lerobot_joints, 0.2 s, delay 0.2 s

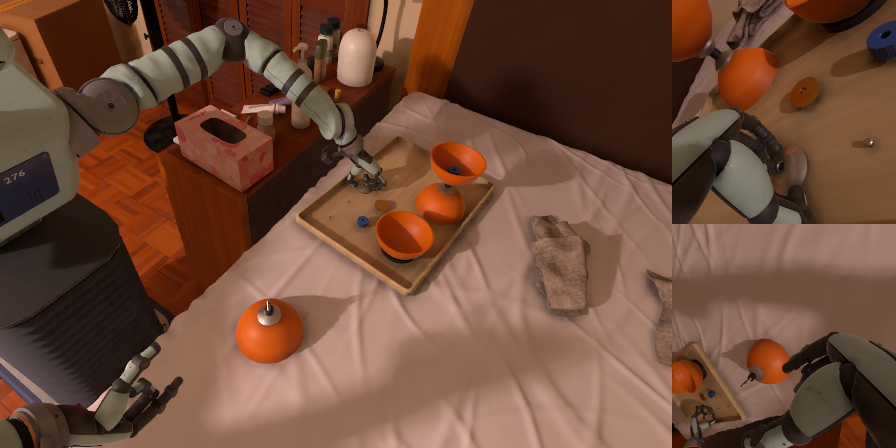R joints 78 56 -30 99 -99 82 -66, 599 -52 203, 0 100 0, 18 0 -98, 45, tips 13 0 105, 13 78 106, 5 37 62. L joints 56 105 -62 86 96 -33 40, 558 593 -2, 0 0 -100, -94 -34 0, 24, tips 13 -14 90, 14 -64 91, 5 -37 63. Torso joints 81. Base. Camera 837 -127 687, -29 61 -74, 85 52 9
{"right_j1.pos": 78.2, "right_j2.pos": 55.8, "right_j3.pos": -30.5, "right_j4.pos": 98.6, "right_j5.pos": -99.0, "right_j6.pos": 81.7, "right_j7.pos": -66.4, "right_grip.pos": 56, "right_thumb_x.pos": 13.0, "right_thumb_y.pos": -0.2, "right_thumb_z.pos": 104.7, "right_index_x.pos": 13.1, "right_index_y.pos": 78.4, "right_index_z.pos": 105.9, "right_middle_x.pos": 5.0, "right_middle_y.pos": 36.7, "right_middle_z.pos": 62.5, "left_j1.pos": 56.3, "left_j2.pos": 104.8, "left_j3.pos": -62.4, "left_j4.pos": 86.3, "left_j5.pos": 95.5, "left_j6.pos": -33.1, "left_j7.pos": 39.9, "left_grip.pos": 29, "left_thumb_x.pos": 13.3, "left_thumb_y.pos": -14.3, "left_thumb_z.pos": 90.5, "left_index_x.pos": 13.6, "left_index_y.pos": -64.2, "left_index_z.pos": 91.3, "left_middle_x.pos": 5.0, "left_middle_y.pos": -37.0, "left_middle_z.pos": 62.7, "t1.pos": 80.5, "forward.pos": 0.0, "left.pos": 0.0, "turn_left.pos": 0.0}

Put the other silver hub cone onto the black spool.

{"right_j1.pos": 78.2, "right_j2.pos": 55.8, "right_j3.pos": -30.5, "right_j4.pos": 98.6, "right_j5.pos": -99.0, "right_j6.pos": 81.7, "right_j7.pos": -66.4, "right_grip.pos": 56, "right_thumb_x.pos": 13.0, "right_thumb_y.pos": 0.5, "right_thumb_z.pos": 104.7, "right_index_x.pos": 13.1, "right_index_y.pos": 78.6, "right_index_z.pos": 105.8, "right_middle_x.pos": 5.0, "right_middle_y.pos": 36.7, "right_middle_z.pos": 62.8, "left_j1.pos": 56.5, "left_j2.pos": 105.2, "left_j3.pos": -62.3, "left_j4.pos": 86.5, "left_j5.pos": 96.0, "left_j6.pos": -33.4, "left_j7.pos": 39.7, "left_grip.pos": 24, "left_thumb_x.pos": 13.4, "left_thumb_y.pos": -16.3, "left_thumb_z.pos": 90.4, "left_index_x.pos": 13.6, "left_index_y.pos": -61.1, "left_index_z.pos": 90.3, "left_middle_x.pos": 5.0, "left_middle_y.pos": -37.0, "left_middle_z.pos": 58.7, "t1.pos": 80.5, "forward.pos": 0.0, "left.pos": 0.0, "turn_left.pos": 0.0}
